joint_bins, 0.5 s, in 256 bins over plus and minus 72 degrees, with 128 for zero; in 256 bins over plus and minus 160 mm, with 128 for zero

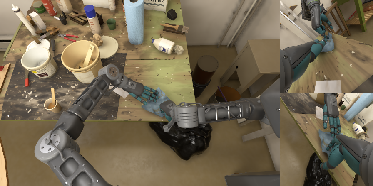R joints 56 15 -82 113 30 -92 73, 391 84 818, -11 -3 -99, 95 29 -12, 35, tips 15 12 124, 15 81 125, 6 44 74, -10 40 66. L joints 66 49 -80 81 120 -71 -94, 523 202 805, 5 -13 -99, 37 92 -10, 28, tips 56 -104 74, 27 -143 97, 5 -150 106, -18 -145 97. Torso joints 358. Base. Camera 145 215 1587, 46 -3 -89, -13 -99 -4

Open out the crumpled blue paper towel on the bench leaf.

128 128 128 128 128 128 128 108 128 128 128 128 129 128 128 128 128 128 128 128 124 121 129 116 129 127 121 74 128 128 128 128 128 128 128 128 128 128 128 128 128 128 128 128
